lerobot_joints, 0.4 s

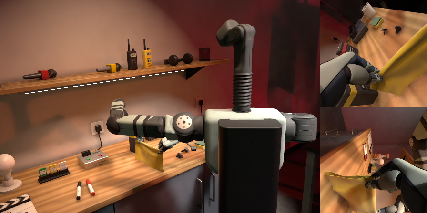R joints 82 -19 84 81 21 -2 -138, 279 361 967, 24 60 -76, -70 65 29, 0, tips 11 35 106, 13 46 106, 6 38 53, -8 36 47. L joints 137 90 52 81 72 -26 -134, 411 502 968, 0 -1 -100, -75 66 0, 0, tips 11 -33 106, 17 -43 106, 3 -42 106, -11 -38 103. Torso joints 744. Camera -874 137 1514, 95 18 -25, 17 -98 -6
{"right_j1.pos": 82.1, "right_j2.pos": -18.8, "right_j3.pos": 83.7, "right_j4.pos": 80.8, "right_j5.pos": 21.0, "right_j6.pos": -1.6, "right_j7.pos": -138.3, "right_grip.pos": 0, "right_thumb_x.pos": 11.2, "right_thumb_y.pos": 34.9, "right_thumb_z.pos": 105.6, "right_index_x.pos": 13.4, "right_index_y.pos": 46.1, "right_index_z.pos": 106.2, "right_middle_x.pos": 5.6, "right_middle_y.pos": 37.9, "right_middle_z.pos": 53.0, "right_ring_x.pos": -8.4, "right_ring_y.pos": 35.9, "right_ring_z.pos": 47.2, "left_j1.pos": 136.7, "left_j2.pos": 89.8, "left_j3.pos": 51.6, "left_j4.pos": 81.3, "left_j5.pos": 72.4, "left_j6.pos": -26.4, "left_j7.pos": -133.6, "left_grip.pos": 0, "left_thumb_x.pos": 11.4, "left_thumb_y.pos": -32.6, "left_thumb_z.pos": 106.0, "left_index_x.pos": 17.2, "left_index_y.pos": -43.0, "left_index_z.pos": 105.7, "left_middle_x.pos": 3.4, "left_middle_y.pos": -41.8, "left_middle_z.pos": 105.7, "left_ring_x.pos": -10.5, "left_ring_y.pos": -38.1, "left_ring_z.pos": 102.6, "t1.pos": 743.8}

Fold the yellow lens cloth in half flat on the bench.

{"right_j1.pos": 79.9, "right_j2.pos": -15.4, "right_j3.pos": 80.6, "right_j4.pos": 78.5, "right_j5.pos": 21.0, "right_j6.pos": -6.3, "right_j7.pos": -142.0, "right_grip.pos": 0, "right_thumb_x.pos": 13.3, "right_thumb_y.pos": 49.0, "right_thumb_z.pos": 101.0, "right_index_x.pos": 15.5, "right_index_y.pos": 32.4, "right_index_z.pos": 101.3, "right_middle_x.pos": 5.6, "right_middle_y.pos": 37.9, "right_middle_z.pos": 52.9, "right_ring_x.pos": -8.4, "right_ring_y.pos": 35.4, "right_ring_z.pos": 47.7, "left_j1.pos": 129.9, "left_j2.pos": 86.2, "left_j3.pos": 46.3, "left_j4.pos": 84.5, "left_j5.pos": 57.1, "left_j6.pos": -27.1, "left_j7.pos": -126.3, "left_grip.pos": 0, "left_thumb_x.pos": 14.0, "left_thumb_y.pos": -47.9, "left_thumb_z.pos": 101.3, "left_index_x.pos": 16.6, "left_index_y.pos": -34.4, "left_index_z.pos": 102.6, "left_middle_x.pos": 3.3, "left_middle_y.pos": -37.8, "left_middle_z.pos": 103.4, "left_ring_x.pos": -10.5, "left_ring_y.pos": -38.1, "left_ring_z.pos": 102.6, "t1.pos": 744.1}
